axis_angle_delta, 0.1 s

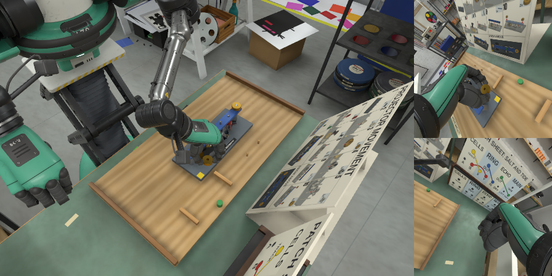R 531 -280 262, 0 0 -100, 100 0 0, 0, tips 21 44 80, 17 48 124, 6 44 75, -10 40 66, -22 38 59. L 588 18 103, 1 0 -100, -38 -93 0, 20, tips 16 -30 124, 24 -66 126, 6 -65 125, -10 -43 56, -22 -42 50. Base. Camera 875 -282 724, -43 44 -79, 71 70 1

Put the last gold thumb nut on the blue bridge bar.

right position: 0.0 0.0 0.1; thumb: 0.0 0.0 0.0; index: 0.0 0.0 0.0; middle: 0.0 0.0 0.0; ring: 0.0 0.0 0.0; little: 0.0 0.0 0.1
left position: -1.9 -0.1 1.5; rotation: 0.00 0.03 1.00 18.0; gripper: 0.6; thumb: 0.2 -1.3 -0.4; index: -0.2 0.9 -0.2; middle: 0.0 0.4 -0.1; ring: 0.0 0.0 0.0; little: 0.0 0.0 0.0
base: 0.0 0.0 0.0
